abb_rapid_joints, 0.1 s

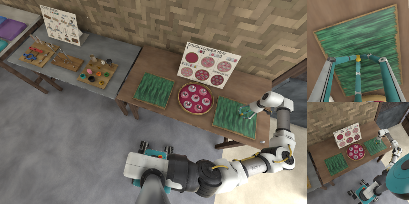R joints 58 69 -60 56 -99 83 40, 522 -620 43, 0 0 -100, -56 83 0, 13, tips 0 -12 200, 11 7 201, -11 7 201. Torso joints 376. Base. Camera 55 -1 1077, 38 8 -92, 20 -98 -1
MoveAbsJ [58.2,69.3,-59.7,56.2,-99.0,82.7,40.1], vmax, fine, tool0;
g_MoveTo 12.6;
Set_thumb [0.0,-11.5,200.2];
Set_index [11.3,7.2,200.9];
Set_middle [-11.0,7.3,201.0];
Set_torso [376.0];
Set_base [0.0,0.0,0.0];

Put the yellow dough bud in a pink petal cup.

MoveAbsJ [60.8,70.4,-59.1,57.8,-99.6,86.2,40.6], vmax, fine, tool0;
g_MoveTo 0.0;
Set_thumb [0.0,-4.9,198.0];
Set_index [4.4,1.8,198.1];
Set_middle [-4.7,2.6,199.1];
Set_base [0.1,-0.1,0.0];
